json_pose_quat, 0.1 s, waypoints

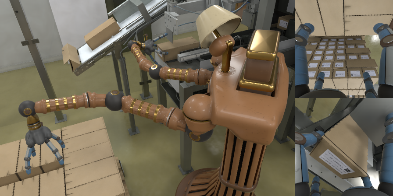R 692 -711 1070, -59 -72 -38, -76 65 -3, 142, tips 0 -80 179, 133 0 169, -1 82 179, -135 0 166. L 790 571 1025, -17 17 -97, -4 -99 -16, 195, tips 0 110 179, 110 0 179, 0 -110 179, -110 0 179. Camera -128 1063 1968, 40 -71 -58, -89 -44 -9
{"right": {"position": [0.692, -0.711, 1.070], "rotation": [0.500, 0.341, -0.756, 0.248], "gripper": 0.142, "thumb": [0.000, -0.080, 0.179], "index": [0.133, 0.000, 0.169], "middle": [-0.001, 0.082, 0.179], "ring": [-0.135, 0.000, 0.166]}, "left": {"position": [0.790, 0.571, 1.025], "rotation": [0.084, -0.993, 0.014, 0.084], "gripper": 0.195, "thumb": [0.000, 0.110, 0.179], "index": [0.110, 0.000, 0.179], "middle": [0.000, -0.110, 0.179], "ring": [-0.110, 0.000, 0.179]}}

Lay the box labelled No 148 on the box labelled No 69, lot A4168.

{"right": {"position": [0.725, -0.661, 1.080], "rotation": [0.500, 0.345, -0.754, 0.251], "gripper": 0.127, "thumb": [0.000, -0.042, 0.173], "index": [0.124, 0.000, 0.173], "middle": [0.001, 0.027, 0.167], "ring": [-0.124, 0.000, 0.173]}, "left": {"position": [0.789, 0.573, 1.024], "rotation": [0.079, -0.993, 0.014, 0.082]}}
